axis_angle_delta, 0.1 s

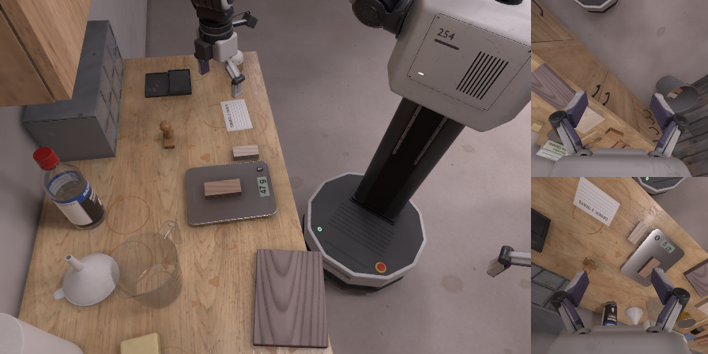R 467 -436 228, -1 0 -100, 13 99 0, 96. L 563 246 256, 0 0 -100, 0 100 0, 96. Camera 940 -10 764, -49 -29 -82, -58 82 5

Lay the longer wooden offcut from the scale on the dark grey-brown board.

right position: 2.7 2.3 -3.3; rotation: 0.00 -0.07 -1.00 9.0
left position: 0.1 0.0 0.0; rotation: -1.00 -0.05 0.02 0.1
